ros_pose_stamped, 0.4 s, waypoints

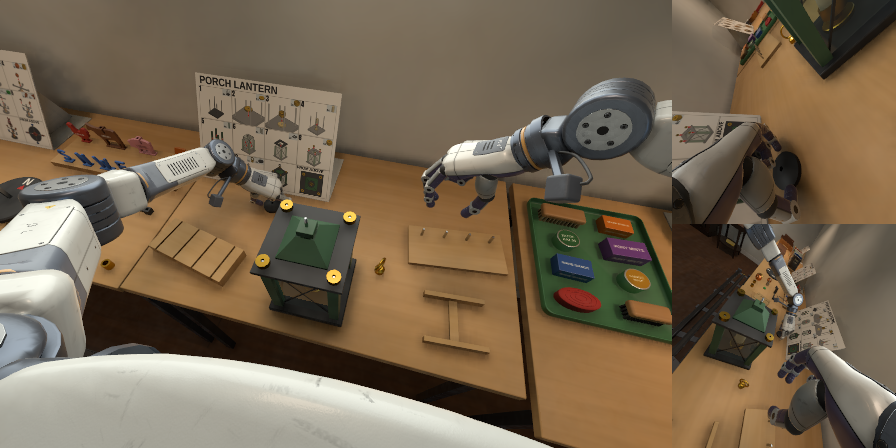R 469 -96 1063, 0 1 -100, 27 96 1, 42, tips 15 18 124, 23 75 126, 6 75 125, -10 40 66, -21 39 60. L 604 329 769, 18 4 -98, -16 99 2, 34, tips 15 -13 111, 16 -81 112, 6 -44 74, -10 -40 66, -21 -39 60. Base. Head 14 55. Camera 120 17 1452, 56 14 -82, 24 -97 0
right_pose: {position: {x: 0.4686, y: -0.0959, z: 1.0633}, orientation: {x: -0.138, y: -0.990, z: -0.003, w: 0.002}}
right_gripper: {position: 0.0417}
right_thumb: {thumb_x: 0.0153, thumb_y: 0.0185, thumb_z: 0.1241}
right_index: {index_x: 0.0234, index_y: 0.0754, index_z: 0.1258}
right_middle: {middle_x: 0.0062, middle_y: 0.0749, middle_z: 0.1249}
right_ring: {ring_x: -0.0100, ring_y: 0.0402, ring_z: 0.0665}
right_little: {little_x: -0.0209, little_y: 0.0393, little_z: 0.0597}
left_pose: {position: {x: 0.6043, y: 0.3292, z: 0.7686}, orientation: {x: -0.077, y: 0.993, z: 0.015, w: 0.090}}
left_gripper: {position: 0.0339}
left_thumb: {thumb_x: 0.0154, thumb_y: -0.0133, thumb_z: 0.1105}
left_index: {index_x: 0.0156, index_y: -0.0808, index_z: 0.1116}
left_middle: {middle_x: 0.0063, middle_y: -0.0436, middle_z: 0.0744}
left_ring: {ring_x: -0.0099, ring_y: -0.0401, ring_z: 0.0663}
left_little: {little_x: -0.0211, little_y: -0.0393, little_z: 0.0597}
base: {forward: 0.0000, left: 0.0000, turn_left: 0.000}
head: {pan: 0.240, tilt: 0.961}

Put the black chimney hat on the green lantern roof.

right_pose: {position: {x: 0.4686, y: -0.0960, z: 1.0633}, orientation: {x: -0.138, y: -0.990, z: -0.003, w: 0.002}}
right_thumb: {thumb_x: 0.0155, thumb_y: 0.0192, thumb_z: 0.1242}
right_index: {index_x: 0.0235, index_y: 0.0756, index_z: 0.1258}
right_middle: {middle_x: 0.0062, middle_y: 0.0749, middle_z: 0.1247}
right_ring: {ring_x: -0.0099, ring_y: 0.0402, ring_z: 0.0657}
right_little: {little_x: -0.0212, little_y: 0.0394, little_z: 0.0592}
left_pose: {position: {x: 0.6044, y: 0.3292, z: 0.7605}, orientation: {x: -0.077, y: 0.993, z: 0.015, w: 0.091}}
left_gripper: {position: 0.0337}
left_thumb: {thumb_x: 0.0153, thumb_y: -0.0131, thumb_z: 0.1104}
left_index: {index_x: 0.0154, index_y: -0.0801, index_z: 0.1124}
left_middle: {middle_x: 0.0063, middle_y: -0.0436, middle_z: 0.0739}
left_ring: {ring_x: -0.0100, ring_y: -0.0402, ring_z: 0.0659}
left_little: {little_x: -0.0204, little_y: -0.0393, little_z: 0.0593}
base: {forward: 0.0000, left: 0.0001, turn_left: 0.000}
